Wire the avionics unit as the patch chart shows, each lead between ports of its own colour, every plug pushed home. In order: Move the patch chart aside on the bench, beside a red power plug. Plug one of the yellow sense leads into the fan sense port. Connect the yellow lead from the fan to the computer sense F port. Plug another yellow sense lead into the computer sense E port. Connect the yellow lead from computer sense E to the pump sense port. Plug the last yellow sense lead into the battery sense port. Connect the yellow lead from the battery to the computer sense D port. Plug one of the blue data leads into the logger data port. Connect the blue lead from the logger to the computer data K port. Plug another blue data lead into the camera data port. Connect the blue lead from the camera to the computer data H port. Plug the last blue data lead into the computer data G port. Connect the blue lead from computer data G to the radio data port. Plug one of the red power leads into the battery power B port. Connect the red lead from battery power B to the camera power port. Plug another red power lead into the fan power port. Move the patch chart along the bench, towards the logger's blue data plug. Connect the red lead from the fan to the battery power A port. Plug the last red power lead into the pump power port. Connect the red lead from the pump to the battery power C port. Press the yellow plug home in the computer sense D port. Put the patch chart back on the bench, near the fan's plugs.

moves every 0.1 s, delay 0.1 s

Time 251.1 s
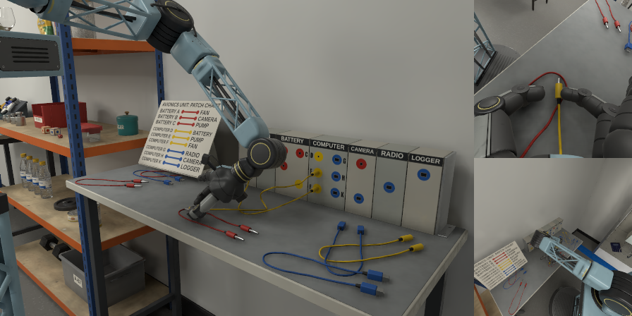C514 R464596503427563526519483597024t500475658i530625657m500522660r470625657e448469530

R502502509
R502501511
R501502507
R500503501t500501500
hold
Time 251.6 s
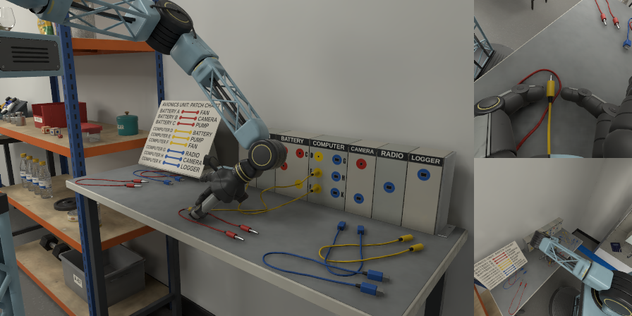C514 R465597507427563526519483597025t500475658i530625657m500522660r470625657e447470530

R500503499t500500501
hold
hold
R501502499
R503501499t500501501m500498500
R503501499t500504500m500495500
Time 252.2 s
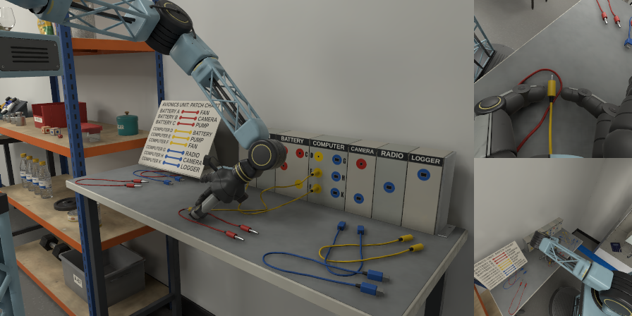C514 R465597506427563525519484597023t500477657i530625657m500522660r470625657e447470530

R502501499t500504500
Rt500504500m500495500
Rt500503500m500495500
Rt500503500m500495500
Rt500504500m500495500
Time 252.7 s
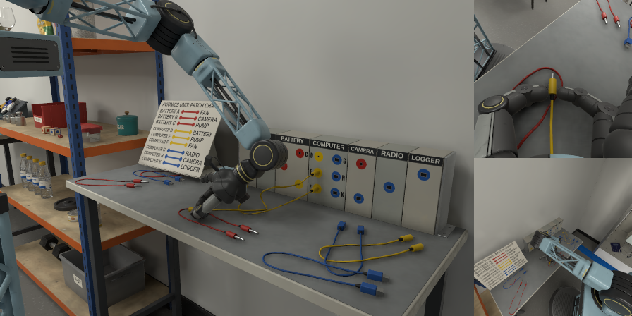C514 R466597506427563525519483597012t500480658i530625657m500515660r470625657e448470530

Rt500504500m500495500
Rt500504500m500495500
Rt500503498i500499501m500494497r500499501
Rt500510493i500494505m500482488r500494505
Rt500517488i500493506m500472478r500493506
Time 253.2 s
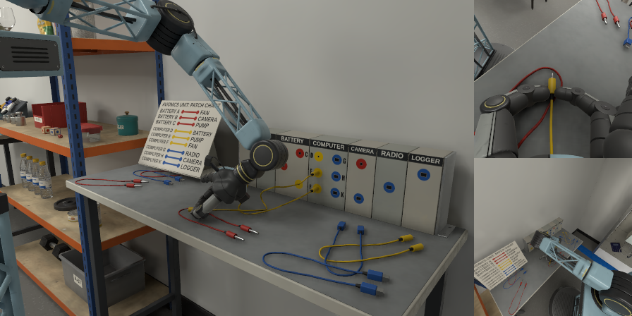C514 R466597506427563526519483597006t500483658i530624657m500512661r470624657e448470530

Rt500520486i500492506m500469475r500493506
R500499500t500521486i500492506m500467475r500492506
R500496500i500492506r500492506
R501491500t500520486i500492505m500469476r500492506
R503487499t500517489i500492505m500473481r500492505
